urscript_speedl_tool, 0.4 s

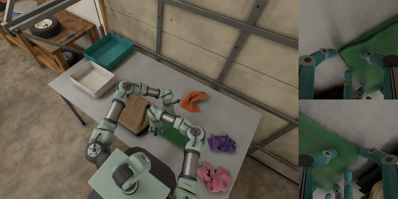R 57 1110 496, 14 99 -1, -82 12 56, 53, tips 0 -34 146, 30 17 147, -30 17 146. L 133 1109 607, 10 99 -7, 82 -12 -56, 54, tips 0 35 147, 30 -18 147, -30 -17 147. Base. Camera 1959, 0 83 56, 100 0 0

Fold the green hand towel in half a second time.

speedl(in_tool([-0.003, 0.011, 0.005, -0.06, 0.06, 0.00]), a=5) # right
rq_move(160) # right
set_thumb([0.000, 0.000, 0.000]) # right
set_index([0.000, 0.000, 0.000]) # right
set_middle([0.000, 0.000, 0.000]) # right
speedl(in_tool([-0.002, -0.016, 0.009, 0.07, 0.01, 0.00]), a=5) # left
rq_move(159) # left
set_thumb([0.000, 0.000, 0.000]) # left
set_index([0.000, 0.000, 0.000]) # left
set_middle([0.000, 0.000, 0.000]) # left
set_base([0.000, 0.000, 0.000])
